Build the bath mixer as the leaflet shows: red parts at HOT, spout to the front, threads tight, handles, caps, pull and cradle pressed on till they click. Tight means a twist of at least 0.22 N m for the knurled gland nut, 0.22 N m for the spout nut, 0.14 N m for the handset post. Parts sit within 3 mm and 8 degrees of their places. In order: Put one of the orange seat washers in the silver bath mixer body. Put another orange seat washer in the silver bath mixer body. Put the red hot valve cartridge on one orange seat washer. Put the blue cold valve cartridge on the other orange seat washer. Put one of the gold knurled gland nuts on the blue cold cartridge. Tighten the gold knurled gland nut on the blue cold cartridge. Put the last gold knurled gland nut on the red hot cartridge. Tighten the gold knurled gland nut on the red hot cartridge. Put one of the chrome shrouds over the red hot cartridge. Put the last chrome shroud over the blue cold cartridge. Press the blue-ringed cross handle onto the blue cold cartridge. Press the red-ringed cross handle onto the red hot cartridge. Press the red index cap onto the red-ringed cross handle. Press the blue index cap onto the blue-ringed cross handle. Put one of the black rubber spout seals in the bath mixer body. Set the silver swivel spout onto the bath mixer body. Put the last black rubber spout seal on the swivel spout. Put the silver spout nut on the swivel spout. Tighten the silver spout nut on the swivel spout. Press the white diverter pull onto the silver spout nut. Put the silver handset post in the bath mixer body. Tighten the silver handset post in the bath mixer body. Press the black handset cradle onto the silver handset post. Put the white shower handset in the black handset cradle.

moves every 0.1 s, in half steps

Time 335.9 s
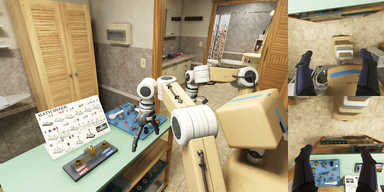C524 R563619442501600500433501426126t500426646i500574647e617556429 L505614388499600501567500574126t500575646i500426647e532558334

R503498497 L501498496
B500499502
B501497507
L501498499 B501495513
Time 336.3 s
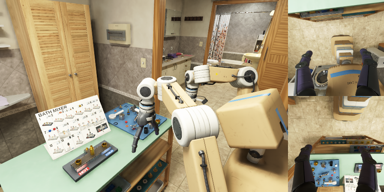C524 R562619442501600500434501425126t500426646i500574647e617556430 L505614387499600501566500575126t500575646i500426647e533558334

B501492519
B502489527
R501498499 B503486533
B504484539
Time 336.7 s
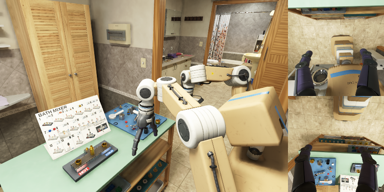C524 R556619443501600500440501420126t500426646i500574647e613556435 L504614384499600500559500581126t500575646i500426647e536558333

B504481545
B505479551
B506476557
B506475562
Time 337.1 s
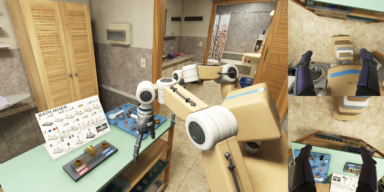C524 R546619444501600500454501411126t500426646i500574647e603556444 L503614377499600500546500589126t500575646i500426647e543558333

B506473566
B507471571
B508470574
B508468578
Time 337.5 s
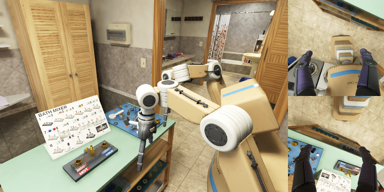C524 R531619442501600501474501403126t500426646i500574647e588556454 L504614368499600500526500597126t500575646i500426647e552558333

B508466581
B508466581
B509465586
B510465586
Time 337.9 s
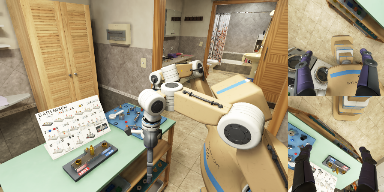C524 R516619437501600501498501400126t500426646i500574647e568556462 L508614358499600500501500600126t500575646i500426647e563558336

B509465585
B509464588
B509465585
B509465583
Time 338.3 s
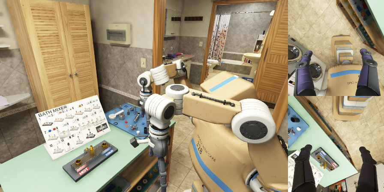C524 R502619427500600501524501403126t500426646i500574647e546556465 L514614349499600500476500597126t500575646i500426647e573558341

B509465584
B509467581
B508468579
B508469575
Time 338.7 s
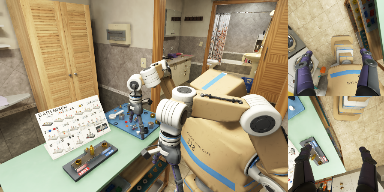C524 R491619415500600501546501411126t500426646i500574647e524556462 L521614342499600500453500588126t500575646i500426647e581558349

B508470573
B507471569
B506473564
B506476560
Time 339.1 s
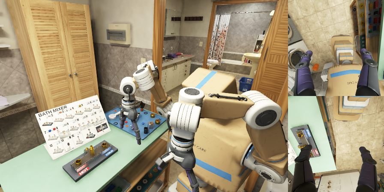C524 R485619404500600501563501422126t500426646i500574647e507556456 L529614339499600500437500577126t500575646i500426647e586558357

B505478554
B504480549
B504482543
B504485536
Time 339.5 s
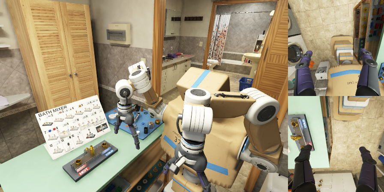C524 R482619395500600501573501432126t500426646i500574647e496556450 L535614336499600499426500568126t500575646i500426647e588558363

B503488529
B502490523
B501493517
B501496510
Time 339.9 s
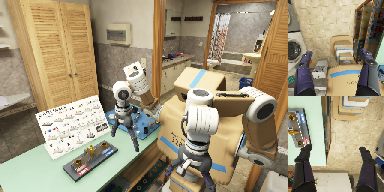C524 R481619391500600501577501437126t500426646i500574647e491556446 L537614336500600499422500563126t500575646i500426647e589558366

hold
hold
hold
hold
E489503
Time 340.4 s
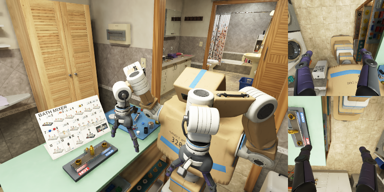C524 R481619390500600501578501437126t500426646i500574647e490556446 L537614336500600499422500563126t500575646i500426647e589558366

E464511
E430522
E397532
E374539
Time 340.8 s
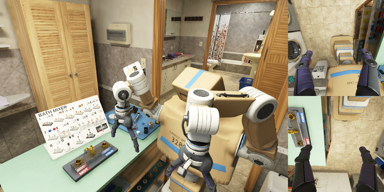C524 R481619390500600501577501437126t500426646i500574647e490556446 L537614336500600499422500563126t500575646i500426647e589558366

E367541
E373539
E396531
E431521
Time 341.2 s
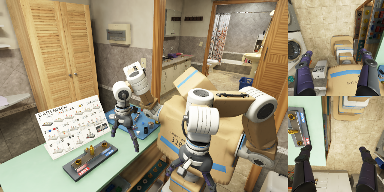C524 R481619390500600501577501437126t500426646i500574647e490556446 L537614336500600499422500563126t500575646i500426647e589558366

hold
hold
hold
hold
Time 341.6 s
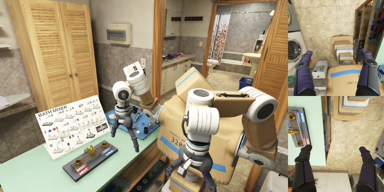C524 R481619390500600501577501437126t500426646i500574647e490556446 L537614336500600499422500563126t500575646i500426647e589558366

hold
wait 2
R502494502 L504494501e500496498
R502486502e501490496 L504486501e508484497
R504474501e503478496 L504474501e512472498
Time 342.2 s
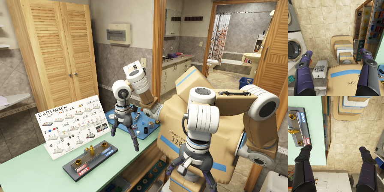C524 R481617390500600501578501437126t500426646i500574647e491555446 L537612336500600499422500563126t500575646i500426647e590557366

R504464501e503468496 L502464502e510462499
R502456502e503462496 L502456502e508456499
R502448502e511456493 L502448502e504456501
R502442502e517454492 L504442501e497460504
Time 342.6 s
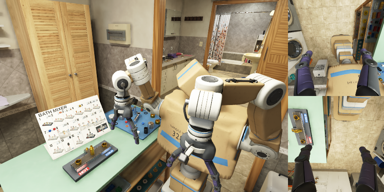C524 R481607391500600501578501437126t500426646i500574647e492547445 L537602336500600499422500563126t500575646i500426647e593547367

R502446502e513456492 L504446501e490462503
R502454502e503458494 L502452502e490462499
R502454502e503458494 L500454502e492462499
R502452502e503458496 L502452502e494460499
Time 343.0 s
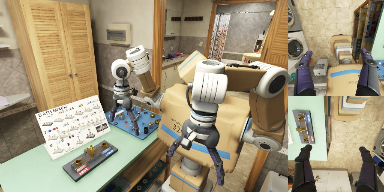C524 R481596391500600501577501437126t500426646i500574647e494537445 L537592336499600499422500563126t500575646i500426647e592538368

R504452501e501458496 L504454501e496460499
R504454501e501458496 L502454502500500500500e498458498
R502454502e501458496 L502452502e498458500
R502452502e505458493 L504448503e500458502
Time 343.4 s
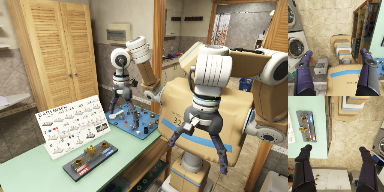C524 R481587391500600501577501437126t500426646i500574647e494527445 L537582336499600499422499563126t500575646i500426647e592529368

R502452502e503458494 L504448503e500456502
R504454501e501458494 L504450501498500500500e498456500
R502454502e501458496 L504450501e498456500
R502452502e503458496 L504448503e498456500
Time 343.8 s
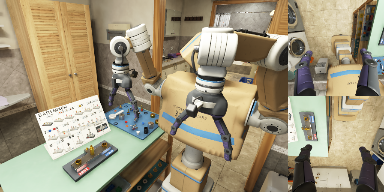C524 R481577391500600501578501437126t500426646i500574647e495517445 L538572336498600498422500563126t500575646i500426647e592518369

R502454502e501458496 L504450503e498458500
R504454501e501458494 L502450502e498458498
R502456502e498458496 L502456502e496458499
R502464502e488462500 L504464501500500500500e497460494
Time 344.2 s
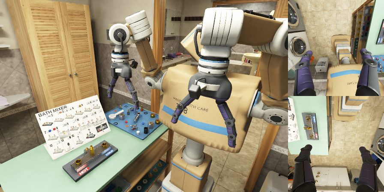C524 R481568390500600501578501437126t500426646i500574647e494507445 L538562336499600498422500563126t500575646i500426647e592508369

R502476502e490474499 L504476501e499472494
R502486502e496488497 L502484502e498486496
hold
hold
hold
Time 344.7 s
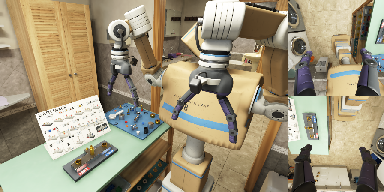C524 R480566390500600501578501437126t500426646i500574647e493504445 L538560336498600498422500563126t500575646i500426647e593504368

hold
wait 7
R502500502t500501500i500499500
R497514506500502502500t500503501i500495502
R487532512498506502500t500512504i500482505e464508521
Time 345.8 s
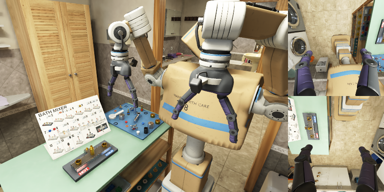C524 R480568391499600501577501436126t500428647i500571648e491504446 L538560336498600498422500563126t500575646i500426647e593504368

R474556519497512504500t500504500i500496500e446512537
R465576527495516505500t500507499i500495498e432522539
R461588529495516507500t500505498i500497497
R458594532495516507500t500508499i500493498
